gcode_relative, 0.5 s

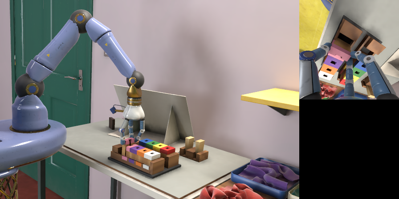R 368 -287 112, 0 0 -100, 100 2 -1, 36, tips 0 -56 148, 8 7 148, -9 6 148. Base. Camera -636 -1270 574, 73 65 -20, 67 -74 6

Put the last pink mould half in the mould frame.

G91 G1 X1.5 Y-1.0 Z-15.3 A0.5 B0.0 C0.3 S21.1
